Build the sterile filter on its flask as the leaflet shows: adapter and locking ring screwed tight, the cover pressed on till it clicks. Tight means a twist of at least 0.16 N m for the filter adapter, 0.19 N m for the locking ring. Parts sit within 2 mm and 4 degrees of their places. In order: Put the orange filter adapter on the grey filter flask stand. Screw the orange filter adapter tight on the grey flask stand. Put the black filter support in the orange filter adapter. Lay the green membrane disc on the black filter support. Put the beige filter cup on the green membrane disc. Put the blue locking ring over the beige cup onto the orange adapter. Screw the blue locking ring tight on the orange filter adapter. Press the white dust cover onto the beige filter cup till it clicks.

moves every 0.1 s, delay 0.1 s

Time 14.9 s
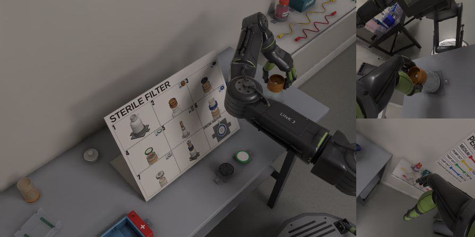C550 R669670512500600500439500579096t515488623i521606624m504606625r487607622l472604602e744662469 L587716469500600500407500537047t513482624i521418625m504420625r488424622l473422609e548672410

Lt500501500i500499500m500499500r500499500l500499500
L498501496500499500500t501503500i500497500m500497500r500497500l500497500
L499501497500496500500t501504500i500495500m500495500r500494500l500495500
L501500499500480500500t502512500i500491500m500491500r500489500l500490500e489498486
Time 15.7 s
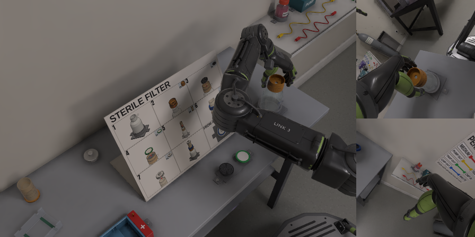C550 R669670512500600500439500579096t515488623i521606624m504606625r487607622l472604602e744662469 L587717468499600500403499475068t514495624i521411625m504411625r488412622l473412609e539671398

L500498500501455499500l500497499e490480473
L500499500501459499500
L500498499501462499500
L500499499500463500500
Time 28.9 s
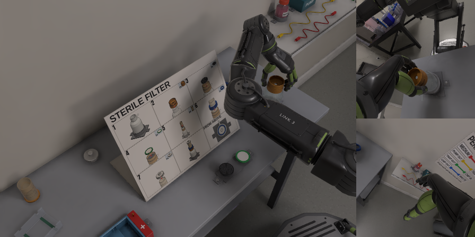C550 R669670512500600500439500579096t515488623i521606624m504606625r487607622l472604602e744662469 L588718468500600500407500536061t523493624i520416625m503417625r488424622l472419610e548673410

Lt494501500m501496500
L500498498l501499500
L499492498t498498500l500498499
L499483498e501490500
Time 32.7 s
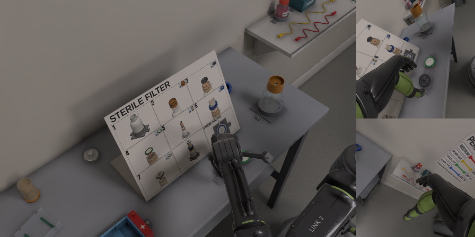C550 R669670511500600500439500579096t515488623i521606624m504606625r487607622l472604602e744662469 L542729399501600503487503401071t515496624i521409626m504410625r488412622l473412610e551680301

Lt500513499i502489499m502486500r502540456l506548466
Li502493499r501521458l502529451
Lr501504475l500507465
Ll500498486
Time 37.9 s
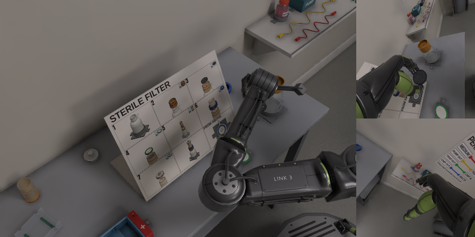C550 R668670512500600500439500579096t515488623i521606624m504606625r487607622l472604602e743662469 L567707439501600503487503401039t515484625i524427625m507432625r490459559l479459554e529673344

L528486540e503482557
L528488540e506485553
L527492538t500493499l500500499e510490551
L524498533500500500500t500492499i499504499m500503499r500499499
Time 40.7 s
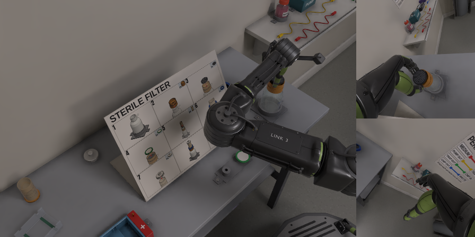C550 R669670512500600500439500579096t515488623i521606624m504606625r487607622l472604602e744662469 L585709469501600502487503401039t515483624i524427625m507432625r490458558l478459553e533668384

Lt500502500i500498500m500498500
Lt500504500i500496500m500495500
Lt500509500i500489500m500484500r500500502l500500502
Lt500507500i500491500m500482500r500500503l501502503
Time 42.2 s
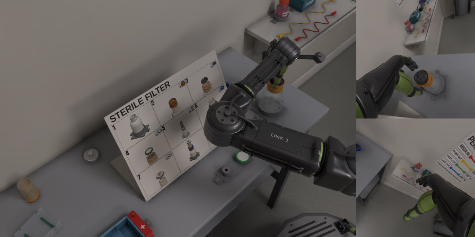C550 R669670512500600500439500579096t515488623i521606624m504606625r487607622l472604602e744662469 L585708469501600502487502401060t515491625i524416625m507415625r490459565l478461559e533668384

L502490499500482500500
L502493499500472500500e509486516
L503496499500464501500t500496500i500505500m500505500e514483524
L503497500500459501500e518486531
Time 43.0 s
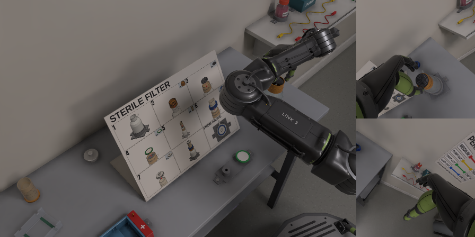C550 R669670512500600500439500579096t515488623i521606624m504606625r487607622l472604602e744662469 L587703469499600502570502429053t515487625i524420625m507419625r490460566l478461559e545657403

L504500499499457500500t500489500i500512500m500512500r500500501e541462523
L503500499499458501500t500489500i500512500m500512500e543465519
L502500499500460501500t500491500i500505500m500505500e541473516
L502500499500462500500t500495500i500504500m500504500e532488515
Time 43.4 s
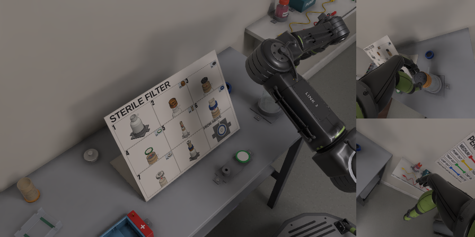C550 R669670512500600500439500579096t515488623i521606624m504606625r487607622l472604602e744662469 L589704469498600500599502486027t515475625i524434625m507433625r490460566l478461560e562642413

L502500499500469500500t500499499i500501500m500501500e525494512
L501501499500480500500t500495498i499504499m500504499r500500498l501499499
L500500498500490500500t500497499i500501499m500501499r500500499l501500500e508499504
L499500498500496500500t500493499i500502499m500502499r500500499l500500499
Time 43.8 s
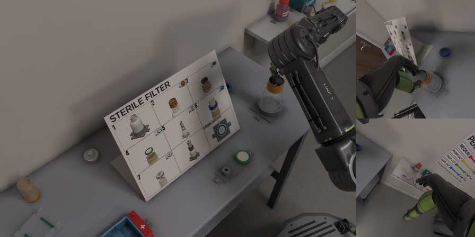C550 R669670512500600500439500579096t515488623i521606624m504606625r487607622l472604602e743662469 L590704469497600499595503532017t515470624i524438625m507437625r490460566l478461560e573638418

Lt501491498i500503499m500503499r500500497l500500497
L500499499t501491498l501500497
Lt500506501i500498501m500498501r500500502l500500501
L499500498t499509502r500500502l500500502
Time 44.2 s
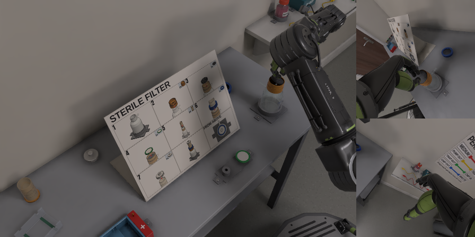C550 R669670512500600500439500579096t515488623i521606624m504606625r487607622l472604602e744662469 L590704469497600499593503536004t516460622i523441624m507440624r490460563l479461557e574637418

L499503498499500502500t499508502r500500502
L497505498499500503500r500500501l500500501
L496504498
L495503497
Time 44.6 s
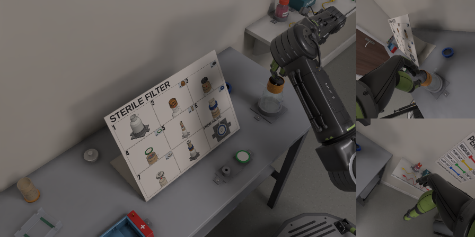C550 R669670512500600500439500579096t515488623i521606624m504606625r487607622l472604602e744662469 L589706469495600498593506536016t515469624i523438625m507437625r490460565l478461559e575638419

L495502496
L495501497
L496501498
L497501498
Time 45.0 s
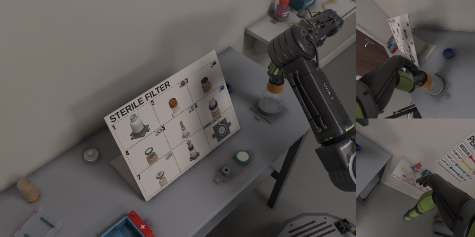C550 R669670512500600500439500579096t515488623i521606624m504606625r487607622l472604602e744662469 L587707468494600498593506536016t515469624i523438625m507437625r490460566l478461560e573639418

L497501497
L497502497
L497503498
Li501498501
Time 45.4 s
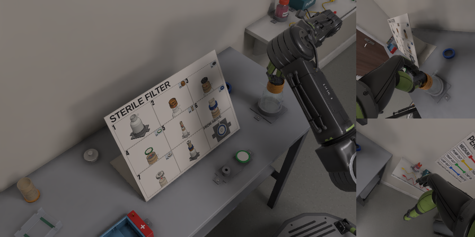C550 R669670512500600500439500579096t515488623i521606624m504606625r487607622l472604602e744662469 L586707468494600498593506536016t515469624i523439625m507438625r490460566l478461560e572639418

L498503498t500499500
Lm500499501
Li500497501
hold
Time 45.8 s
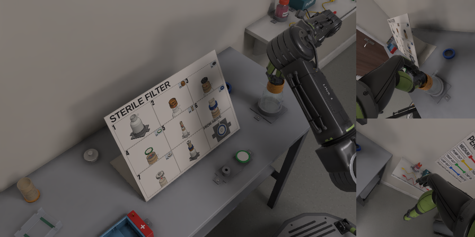C550 R669670512500600500439500579096t515488623i521606624m504606625r487607622l472604602e743662469 L586707468494600498593506536015t515469624i524439625m506438625r490460566l478461560e572639418

Li500497501
hold
Li501497501
Lm499499501
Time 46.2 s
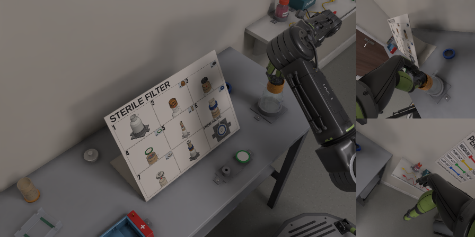C550 R669670512500600500439500579096t515488623i521606624m504606625r487607622l472604602e743662469 L586707468494600498593506536015t515469624i523438626m506438625r490460566l478461560e572639418

hold
L500502498
L501501499i500498500
L501500499
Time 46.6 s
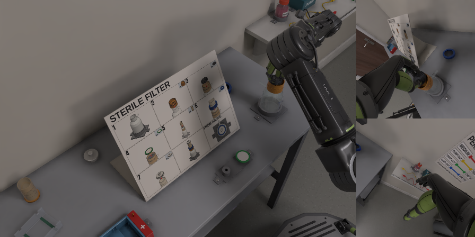C550 R669670512500600500439500579096t515488623i521606624m504606625r487607622l472604602e743662469 L586707468494600498593506536016t515468624i524437626m506437626r490460566l478461560e572639418

L502500499t500501501m501500500
L502500499
L502500499
L502500499t501501500i500501499
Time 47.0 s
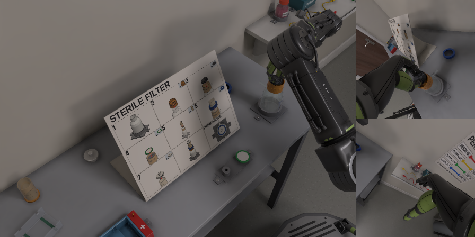C550 R669670512500600500439500579096t515488623i521606624m504606625r487607622l472604602e743662469 L587707468494600498593506536017t515468625i524435626m506437626r490460566l478461560e573639418

L502500499
L502500500t500501500i500502500
hold
L501500499m500500499
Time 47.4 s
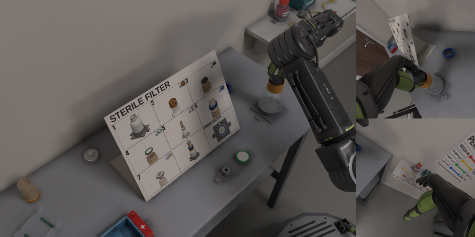C550 R669670512500600500439500579096t515488623i521606624m504606625r487607622l472604602e744662469 L588707468494600498593506536017t515469625i524437625m506437626r490460566l478461560e573639418

L501500499
hold
L500499499
Li499501499
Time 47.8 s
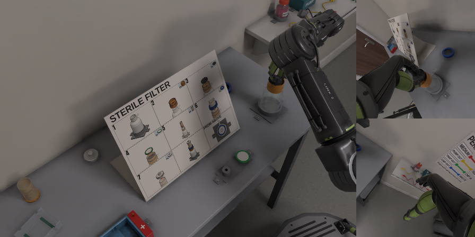C550 R669670512500600500439500579096t515488623i521606624m504606625r487607622l472604602e744662469 L588707468494600498593506536017t515469625i524437626m506437625r490460566l478461560e574639419

hold
hold
L499498498i500499501
L498497498501500498500
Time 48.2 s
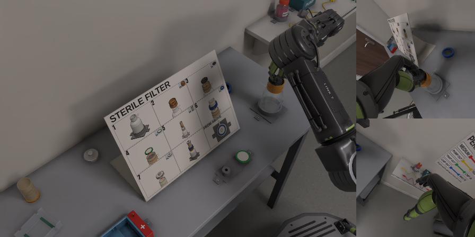C550 R669670512500600500439500579096t515488623i521606624m504606625r487607622l472604602e744662469 L588707469494600498593506536016t515469625i523438625m506437625r490460566l478461560e574639419

L496497497501500497500
L494498496501500497500
L495499497
L496500498501500499500
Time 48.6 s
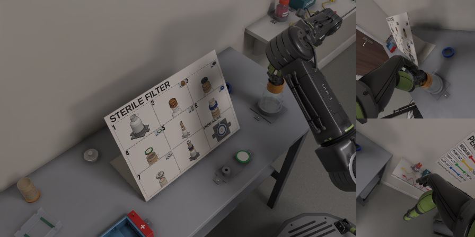C550 R669670512500600500439500579096t515488623i521606624m504606625r487607622l472604602e744662469 L587707468498600499593502536017t515469625i523437626m506437625r490460566l478461560e571639417

L498501498
L499502498
L499502499
L500502499t500499499
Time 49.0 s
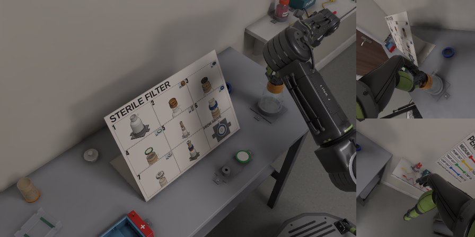C550 R669670512500600500439500579096t515488623i521606624m504606625r487607622l472604602e744662469 L586707468499600500593501536017t515469625i523437626m506437625r490460566l478461560e570639416

hold
L501502499i501501499
L502502500
Lt499500500
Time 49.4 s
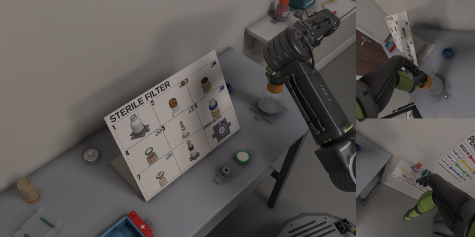C550 R669670512500600500439500579096t515488623i521606624m504606625r487607622l472604602e744662469 L586707468498600500593501536016t515469624i524437626m506437625r490460566l478461560e570639417

L502501499t500498500i500501500
L502501499t501494499i499503500m500502500r500499498l501500498
L502501500t501491498i499505499m500504499r500500497
L502501500i499504499m500504499r500500497l501500497
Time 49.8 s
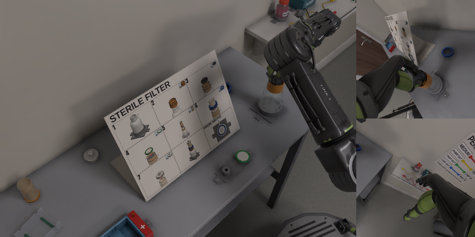C550 R669670512500600500439500579096t515488623i521606624m504606625r487607622l472604602e744662469 L587707468498600500593502536012t515466624i524439625m506438625r490460565l479461559e571639417

L502501499t500498500i500501500r500500497
Lt499509502i501495501m500497501r500500502l500500502
Li501494501r500499503l500500502
Li500494501
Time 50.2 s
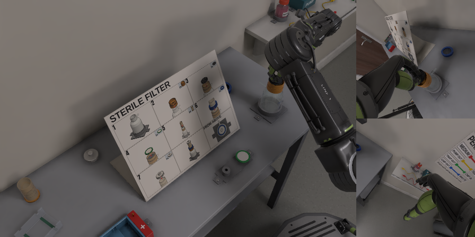C550 R669670512500600500439500579096t515488623i521606624m504606625r487607622l472604602e744662469 L588707468498600500593502536006t516462623i523441624m506441624r490460563l479461557e571639417

L500501499t499505501i500495502m500498501r500500502l500500501
Lt500503501
hold
Lm500499501
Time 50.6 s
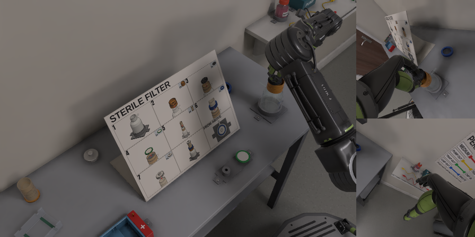C550 R669670512500600500439500579096t515488623i521606624m504606625r487607622l472604602e744662469 L588707468498600500593502536018t515470625i523436626m506438625r490460566l479461559e571639417

L500501499t500499500
L500499499
L499497498t500504500i501493500m500493501
L498496498t500506499i501492499m500491500
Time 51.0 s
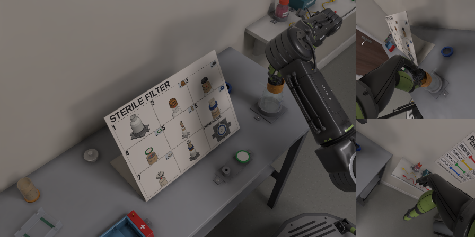C550 R669670512500600500439500579096t515488623i521606624m504606625r487607622l472604602e744662469 L588707468498600500593502536018t515470625i524436626m506437626r490460566l479461559e572639418

L498495498t500504499i500497499m500496499
L498497498t500513500i499490500m500489500
L497499498t500506500i499496500m500495500
L496501498t500514500i500487500m500486500
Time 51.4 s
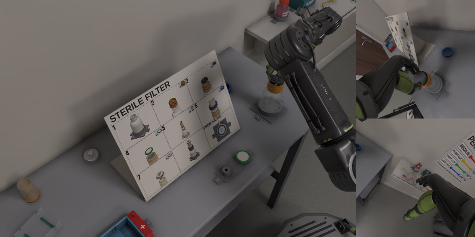C550 R669670512500600500439500579096t515488623i521606624m504606625r487607622l472604602e744662469 L588706468499600500593501536034t515477624i524428625m506428625r490460566l479461559e571638417

L497503498t500510500
L498505498
L499505498m500498500
L500504499
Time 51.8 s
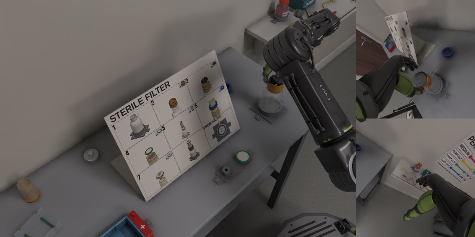C550 R669670512500600500439500579096t515488623i521606624m504606625r487607622l472604602e744662469 L586708468499600500593501536060t515491624i524415625m506415626r490460566l479461559e570639417

L500503499
L501502499
L502500499
L502499500
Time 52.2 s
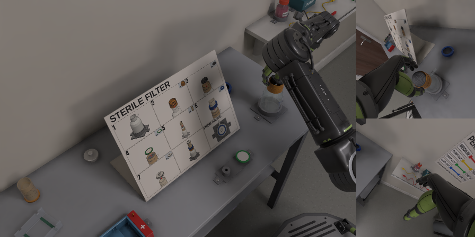C550 R669670512500600500439500579096t515488623i521606624m504606625r487607622l472604602e744662469 L587709468499600500593501536062t515492624i524415625m506414626r490460566l479461559e570640417

L502499500
L502500500
L502499499e505498502
L502499499
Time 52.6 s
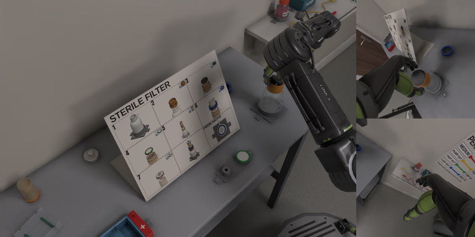C550 R669670512500600500439500579096t515488623i521606624m504606625r487607622l472604602e744662469 L588710468499600500593501536062t515492624i524415625m506414626r490460566l479461559e571640418

L502499499
hold
hold
hold
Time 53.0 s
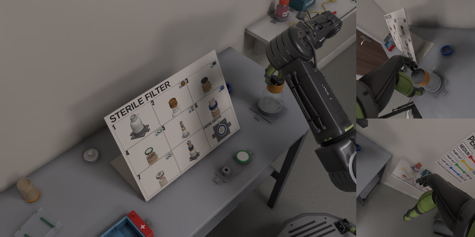C550 R669670512500600500439500579096t515488623i521606624m504606625r487607622l472604602e744662469 L589710469499600500593501536062t515492624i524415625m506414626r490460566l479461559e572640418

hold
L499495499500495500500
L499492499500491500500
L502490500500494500500
L504490501
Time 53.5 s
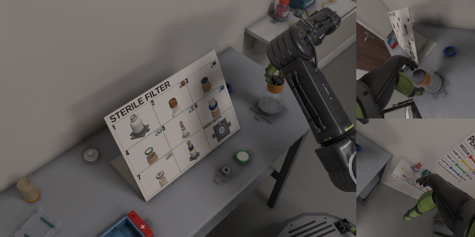C550 R669670512500600500439500579096t515488623i521606624m504606625r487607622l472604602e744662469 L589708469499600499590501543062t515492624i524415625m506414626r490460566l479461559e573640419

L505491501
L505494501
L504497501
L502500500
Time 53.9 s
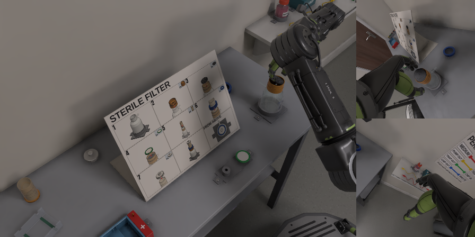C550 R669670512500600500439500579096t515488623i521606624m504606625r487607622l472604602e744662469 L591705470499600499590502543062t515492624i524415625m506414626r490460566l479461559e575639419

L500502499
L499503498
L498503498
L498502498
